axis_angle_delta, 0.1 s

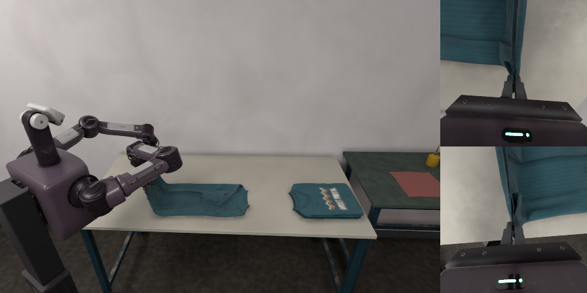R 448 -5 153, 12 6 -99, 50 -87 1, 4. L 633 116 149, 12 7 -99, -52 85 0, 4. Base. Camera -326 -1029 1123, 71 50 -50, 56 -83 -3

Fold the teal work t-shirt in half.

right position: 0.2 -0.3 -0.1; rotation: 0.96 0.26 -0.08 0.5; gripper: 0.0
left position: 0.2 -0.4 -0.2; rotation: 0.87 0.47 -0.17 0.3; gripper: 0.4
base: 1.6 -2.7 0.0
